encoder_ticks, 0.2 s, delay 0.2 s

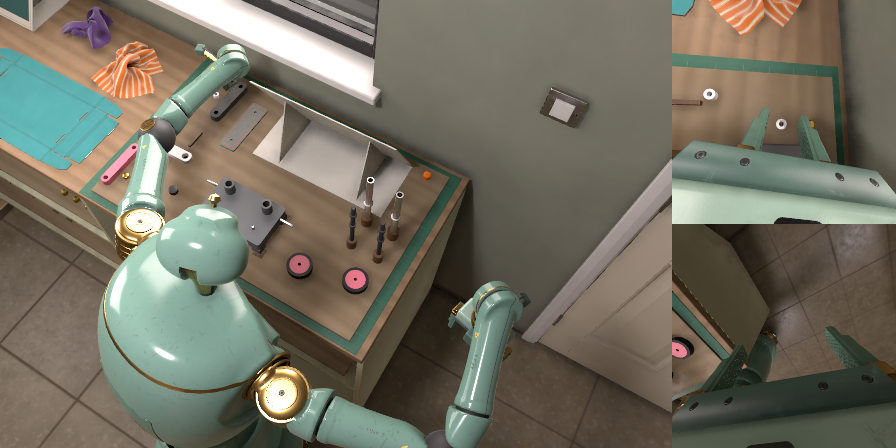R joints 112 69 -73 98 -143 145 152, 498 -416 986, 0 0 -100, 0 -100 0, 110. L joints 89 54 -60 55 78 -120 -52, 592 640 874, -5 57 -82, 100 8 -1, 40. Torso joints 187. Base. Camera -4 -502 2248, 34 35 -88, 72 -69 0
3318,2837,1213,3162,424,3703,3775,110,3056,2660,1368,2670,2932,683,1458,40,187,0,0,2048

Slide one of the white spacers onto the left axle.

3318,2838,1213,3163,424,3703,3775,110,3017,2655,1362,2660,2904,748,1448,40,187,0,0,2048
